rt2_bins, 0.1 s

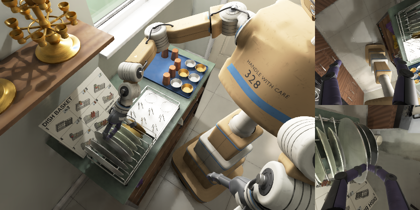R 628 -260 1121, 65 19 -74, 68 29 67, 0, tips 0 -9 144, 0 5 143. L 441 172 1339, 0 0 -100, 0 -100 0, 126, tips 0 75 146, 0 -74 147. Base. Camera 614 93 1848, -30 -44 -85, -84 55 1

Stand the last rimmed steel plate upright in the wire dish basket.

0 129 129 121 128 128 128 255 128 128 128 128 128 128 128 128 128 128 128 128 0 128 128 128 128 128 128 128 128 128
